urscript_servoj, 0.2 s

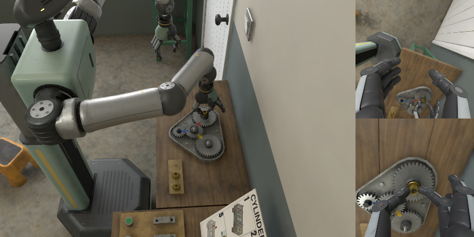R joints 95 -5 -105 67 -74 9 147, 565 82 65, 4 4 -100, 96 28 5, 14, tips 0 -18 144, 23 78 145, 0 13 146, -23 78 145. L joints 136 66 -126 129 -84 18 -13, 400 339 193, 0 0 -100, 95 31 0, 60, tips 0 40 145, 23 -38 147, 0 -38 147, -23 -38 147. Torso joints 696. Base. Camera 432 -778 1093, 1 62 -78, 100 -2 -1
servoj([1.6524, -0.0805, -1.8405, 1.1700, -1.2886, 0.1504, 2.5591]) # right
rq_move(226) # right
set_thumb([0.000, -0.018, 0.144]) # right
set_index([0.023, 0.078, 0.145]) # right
set_middle([0.000, 0.013, 0.146]) # right
set_ring([-0.023, 0.078, 0.145]) # right
servoj([2.3809, 1.1477, -2.2074, 2.2541, -1.4722, 0.3108, -0.2347]) # left
rq_move(134) # left
set_thumb([0.000, 0.040, 0.145]) # left
set_index([0.023, -0.038, 0.147]) # left
set_middle([0.000, -0.038, 0.147]) # left
set_ring([-0.023, -0.038, 0.147]) # left
set_torso([0.696])
set_base([0.000, 0.000, 0.0000])

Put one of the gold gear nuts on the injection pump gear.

servoj([1.6338, -0.0850, -1.8164, 1.1560, -1.3120, 0.1201, 2.6879]) # right
rq_move(255) # right
set_thumb([0.000, -0.010, 0.141]) # right
set_index([0.023, 0.077, 0.145]) # right
set_middle([0.000, 0.004, 0.143]) # right
servoj([2.3796, 1.1480, -2.2086, 2.2525, -1.4713, 0.3101, -0.2363]) # left
rq_move(136) # left
set_index([0.023, -0.038, 0.146]) # left
set_middle([0.000, -0.037, 0.147]) # left
set_base([0.000, 0.000, -0.0001])
